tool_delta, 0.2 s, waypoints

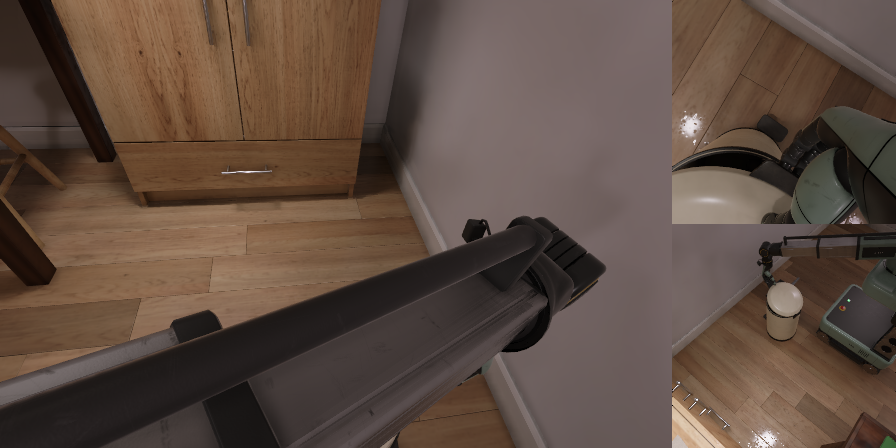R 139 459 213, -74 68 -4, 67 74 4, 35, tips 15 22 124, 21 72 125, 4 72 125, -12 73 121. Camera 900, 5 70 71, 100 -7 0

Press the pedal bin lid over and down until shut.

R500519506506500500499t500500500i500500500m500500500r500499501
